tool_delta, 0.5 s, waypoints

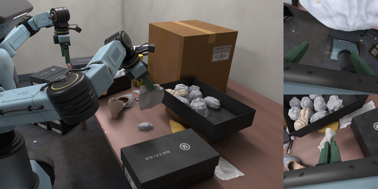R 43 374 791, 56 81 16, 27 0 -96, 5. L -383 385 1142, 0 100 0, 43 0 -90, 110. Camera 1268, 1 46 89, 100 -2 0

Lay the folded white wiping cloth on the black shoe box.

R488679501504500494499 L500500500
